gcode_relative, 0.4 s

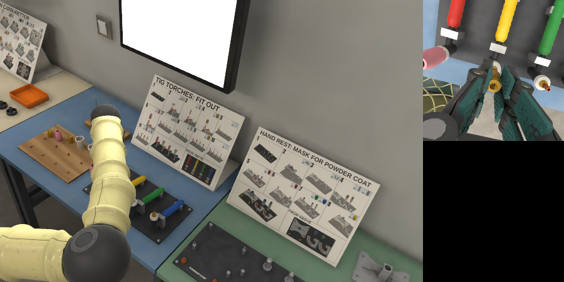R 565 -338 143, 0 0 -100, 0 -100 0, 14. Base. Camera 21 -1010 1026, 66 39 -64, 57 -81 10

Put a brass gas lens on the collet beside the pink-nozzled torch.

G91 G1 X-0.9 Y0.5 Z-9.0 A0.0 B0.0 C0.0 S4.5
